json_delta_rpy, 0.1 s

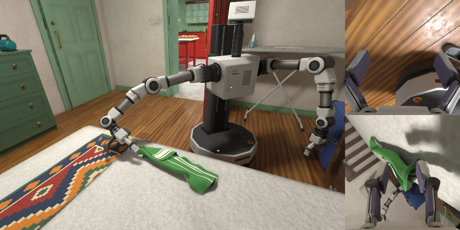R 353 -775 563, 69 52 -50, -61 5 -79, 43. L 563 248 407, 0 0 -100, 0 -100 0, 96. Camera 1101 -828 1122, -85 29 -45, 33 94 -3

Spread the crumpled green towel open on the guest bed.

{"right": {"grip": 0.47}}
